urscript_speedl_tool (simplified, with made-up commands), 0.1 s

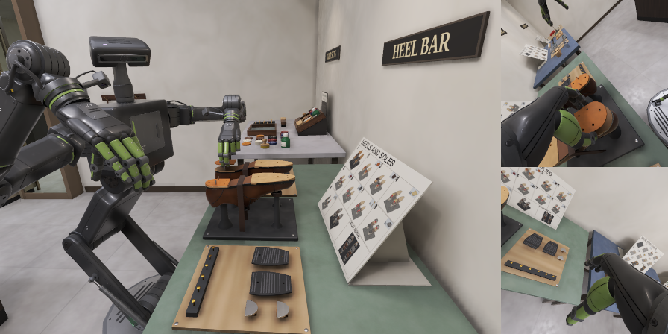R -241 163 451, 0 100 0, 95 0 -32, 96, tips 15 -12 123, 21 106 124, 4 106 125, -13 107 122, -28 104 102. L -97 287 933, 1 100 -3, 11 3 99, 55, tips 15 -12 125, 24 -82 125, 6 -82 125, -10 -41 59, -22 -41 54. Base. Camera 1285, -1 32 95, 100 4 0

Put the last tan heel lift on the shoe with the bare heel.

right: speedl(in_tool([0.000, 0.000, 0.000, 0.00, 0.00, 0.00]), a=5)
right: rq_move(0)
right: set_thumb([0.000, 0.000, 0.000])
right: set_index([0.000, 0.000, 0.000])
right: set_middle([0.000, 0.000, 0.000])
right: set_ring([0.000, 0.000, 0.000])
right: set_little([0.000, 0.000, 0.000])
left: speedl(in_tool([0.002, 0.000, 0.015, -0.10, 0.10, -0.05]), a=5)
left: rq_move(149)
left: set_thumb([0.000, 0.000, 0.000])
left: set_index([0.000, 0.000, 0.000])
left: set_middle([0.000, 0.000, 0.000])
left: set_ring([0.000, 0.000, 0.000])
left: set_little([0.000, 0.000, 0.000])
set_base([0.000, 0.000, 0.00])
